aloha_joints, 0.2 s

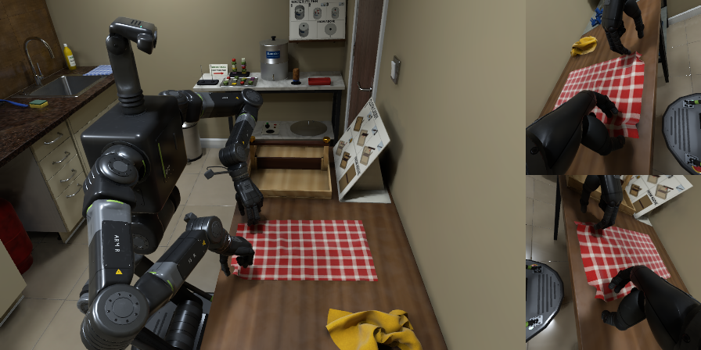R joints 51 65 -84 141 38 -57 35, 267 -151 46, -6 -7 -100, 67 74 -9, 43, tips 15 18 125, 24 76 126, 6 76 125, -10 40 66, -21 39 59. L joints 73 48 -108 139 31 -59 56, 267 80 45, -5 6 -100, -65 76 8, 42, tips 14 -18 124, 24 -76 125, 7 -76 125, -10 -40 66, -22 -39 59. Torso joints 330. Base. Camera 458 -876 833, -11 84 -54, 99 11 -4
[1.275, 0.834, -1.884, 2.429, 0.542, -1.038, 0.983, 0.44, 0.014, -0.018, 0.124, 0.024, -0.076, 0.125, 0.007, -0.076, 0.125, -0.010, -0.040, 0.066, -0.022, -0.039, 0.059, 0.895, 1.142, -1.470, 2.466, 0.663, -0.988, 0.610, 0.44, 0.015, 0.018, 0.125, 0.024, 0.076, 0.126, 0.006, 0.076, 0.125, -0.010, 0.040, 0.066, -0.021, 0.039, 0.059, 0.330, 0.000, 0.000, 0.000]

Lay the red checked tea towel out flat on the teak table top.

[1.300, 0.863, -1.854, 2.469, 0.560, -1.039, 0.989, 0.45, 0.015, -0.018, 0.124, 0.024, -0.076, 0.125, 0.007, -0.076, 0.125, -0.010, -0.040, 0.066, -0.021, -0.040, 0.059, 0.920, 1.173, -1.440, 2.500, 0.696, -0.976, 0.608, 0.46, 0.015, 0.017, 0.125, 0.024, 0.076, 0.126, 0.006, 0.076, 0.126, -0.010, 0.040, 0.066, -0.021, 0.039, 0.059, 0.330, 0.000, 0.000, 0.000]
